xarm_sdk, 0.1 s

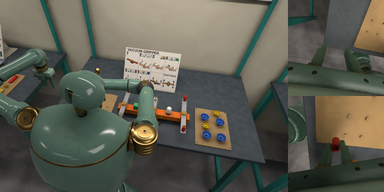R 380 98 112, 1 1 -100, 94 34 1, 21. L 391 402 242, 0 0 -100, -1 -100 0, 45. Base. Camera -317 -293 1019, 68 11 -72, 18 -98 3
right.set_servo_cartesian([380.1, 97.9, 111.7, 179.4, -0.2, 109.9])
right.set_gripper_position(160)
left.set_servo_cartesian([390.6, 402.5, 242.3, 179.8, -0.2, -0.7])
left.set_gripper_position(345)
base.move(0.0, 0.0, 0.0)

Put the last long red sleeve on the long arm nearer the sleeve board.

right.set_servo_cartesian([366.2, 60.6, 142.2, 180.0, 0.0, 109.9])
right.set_gripper_position(83)
left.set_servo_cartesian([390.7, 402.4, 242.3, 179.9, -0.2, -0.7])
base.move(-0.1, -0.2, 0.0)
